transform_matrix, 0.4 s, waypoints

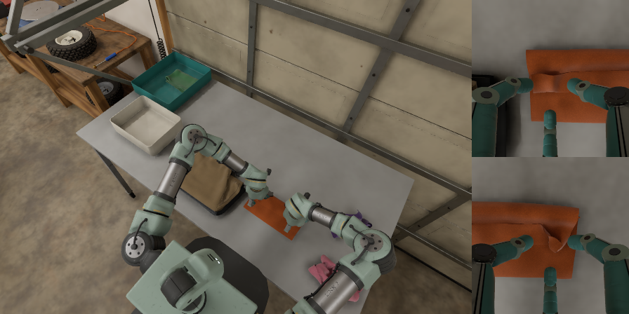R 504 -86 861, 18 0 -98, -49 -86 -9, 51, tips 0 -33 146, 29 17 146, -29 17 146. L 510 99 861, 18 1 -98, 49 -87 8, 50, tips 0 33 146, 29 -17 146, -28 -17 146. Base. Camera 30 -130 1959, 45 33 -83, 58 -81 0
right matrix: 0.851 -0.494 0.178 0.504 -0.502 -0.865 0.004 -0.086 0.152 -0.093 -0.984 0.861; gripper: 0.051; thumb: 0.000 -0.033 0.146; index: 0.029 0.017 0.146; middle: -0.029 0.017 0.146
left matrix: 0.854 0.490 0.177 0.510 0.497 -0.868 0.007 0.099 0.157 0.082 -0.984 0.861; gripper: 0.050; thumb: 0.000 0.033 0.146; index: 0.029 -0.017 0.146; middle: -0.028 -0.017 0.146
base: 0.000 0.000 0.000

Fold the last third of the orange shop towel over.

right matrix: 0.853 -0.495 0.168 0.503 -0.501 -0.865 -0.002 -0.085 0.146 -0.083 -0.986 0.866
left matrix: 0.855 0.491 0.165 0.509 0.498 -0.867 0.001 0.099 0.144 0.081 -0.986 0.865; index: 0.028 -0.016 0.146
